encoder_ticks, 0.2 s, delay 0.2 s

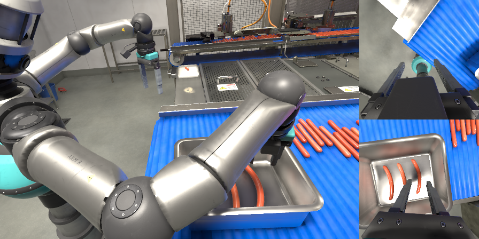R joints 91 87 -75 84 -82 89 -33, 386 -476 139, 29 15 -94, 51 -86 2, 40. L joints 108 16 -89 78 -74 99 -116, 435 6 184, 0 0 -100, 0 -100 0, 80. Torso joints 277. Camera 5 -622 510, 56 63 -54, 71 -70 -8
3083,3038,1196,3007,1114,3061,1676,40,3275,2227,1038,2937,1202,3178,727,80,277

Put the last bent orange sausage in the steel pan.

3194,3001,1210,3023,1091,3236,1746,40,3272,2229,1037,2941,1201,3175,728,80,280
